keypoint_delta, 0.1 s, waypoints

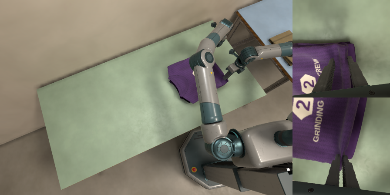R 515 1121 535, -12 99 -7, 87 14 48, 8. L 412 1118 727, -11 99 -8, 87 14 48, 35. Base. Camera 1234, -3 94 33, 100 3 0

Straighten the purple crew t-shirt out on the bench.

R501501501502499500494498496 L508508482509499487509499487 B500499500
